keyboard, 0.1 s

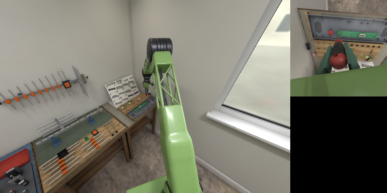R 19 597 963, 1 100 0, -37 1 -93, 32. Base. Camera 760, 0 56 83, 100 0 0

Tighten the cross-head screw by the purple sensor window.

> r1 s1 x32
